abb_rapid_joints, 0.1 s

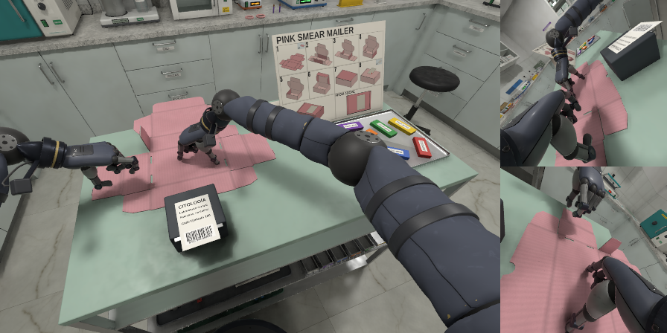R joints 77 -4 -85 50 96 -53 -35, 589 162 882, 1 1 -100, 16 99 1, 72, tips 14 -14 122, 14 103 125, 6 44 69, -10 41 61, -21 40 55. L joints 15 53 0 99 94 -80 -51, 485 331 919, 10 -18 -98, -45 87 -21, 31, tips 16 -15 107, 16 -78 107, 6 -44 74, -10 -40 66, -22 -39 60. Torso joints 672. Base. Head 0 49. Camera 124 0 1381, 66 0 -75, 0 -100 0
T_ROB_R: MoveAbsJ [77.0,-3.9,-85.0,50.0,96.2,-53.3,-34.7], vmax, fine, tool0;
T_ROB_R: g_MoveTo 72.0;
T_ROB_R: Set_thumb [13.6,-13.7,122.4];
T_ROB_R: Set_index [14.1,102.6,124.6];
T_ROB_R: Set_middle [6.1,44.0,69.1];
T_ROB_R: Set_ring [-10.2,41.0,61.3];
T_ROB_R: Set_little [-21.4,40.1,55.3];
T_ROB_L: MoveAbsJ [15.3,53.4,-0.2,99.3,94.4,-79.6,-51.2], vmax, fine, tool0;
T_ROB_L: g_MoveTo 30.7;
T_ROB_L: Set_thumb [16.1,-15.3,107.1];
T_ROB_L: Set_index [15.8,-78.3,107.5];
T_ROB_L: Set_middle [6.1,-43.7,74.2];
T_ROB_L: Set_ring [-10.0,-40.2,66.2];
T_ROB_L: Set_little [-21.6,-39.3,59.9];
Set_torso [671.9];
Set_base [0.0,0.0,0.0];
Set_head [0.1,48.9];

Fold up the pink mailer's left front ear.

T_ROB_R: MoveAbsJ [75.5,-4.7,-85.2,47.6,96.5,-53.3,-36.7], vmax, fine, tool0;
T_ROB_R: g_MoveTo 56.6;
T_ROB_R: Set_thumb [14.6,-5.7,124.9];
T_ROB_R: Set_index [15.1,99.1,126.1];
T_ROB_R: Set_middle [6.1,43.9,67.7];
T_ROB_R: Set_ring [-10.3,41.5,60.0];
T_ROB_R: Set_little [-20.7,40.1,54.3];
T_ROB_L: MoveAbsJ [6.1,54.4,4.7,105.2,95.3,-77.2,-50.6], vmax, fine, tool0;
T_ROB_L: g_MoveTo 30.6;
T_ROB_L: Set_thumb [15.8,-15.6,107.1];
T_ROB_L: Set_index [15.5,-78.3,107.4];
T_ROB_L: Set_middle [6.1,-44.4,74.2];
T_ROB_L: Set_ring [-9.4,-40.2,66.3];
T_ROB_L: Set_little [-21.4,-39.3,60.0];
Set_torso [671.0];
Set_head [0.2,48.8];
